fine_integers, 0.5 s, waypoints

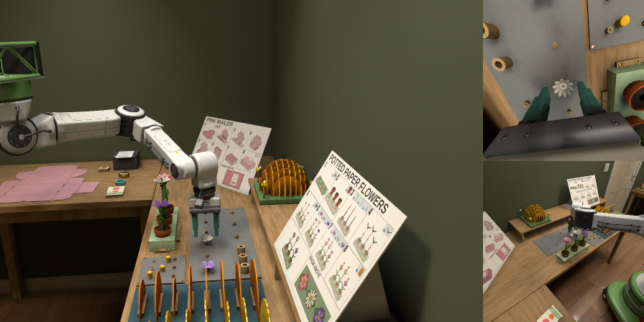R 563 -486 833, 0 0 -100, -42 91 0, 54. Base. Camera -579 -1016 1445, 90 32 -29, 33 -94 -1
56268,-48562,83344,-6703,30645,17,5380,0,0,0

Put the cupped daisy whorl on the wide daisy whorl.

56369,-48582,81852,-6700,30646,12,4080,-15,-4,0
